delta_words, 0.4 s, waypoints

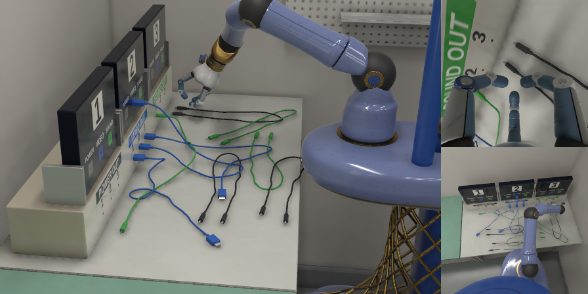R -94 794 2042, -52 85 12, 83 53 -18, 23, tips 0 -20 133, 17 10 133, -17 10 133. Base. Camera 1645, 0 42 91, 100 -1 0

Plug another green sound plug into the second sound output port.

R left 35 down 37 away 9 ccw 1 open 1t500500500i500500500m500500500
